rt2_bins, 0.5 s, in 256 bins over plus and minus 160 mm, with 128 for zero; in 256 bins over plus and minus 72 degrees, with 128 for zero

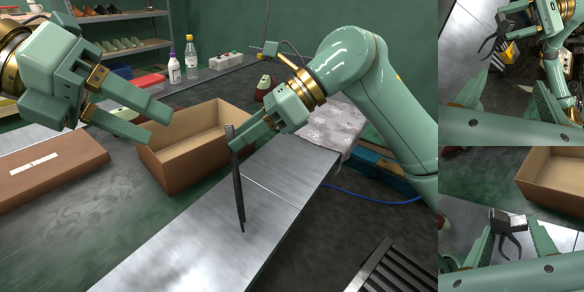R 607 -56 889, 0 75 -66, 95 -20 -24, 49. L 522 71 972, 7 -80 -59, -47 -55 69, 67. Head -3 37. Camera 293 -4 1112, 79 -4 -61, -5 -100 0

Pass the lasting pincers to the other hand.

0 118 133 153 141 136 140 164 130 119 127 121 119 122 83 128 128
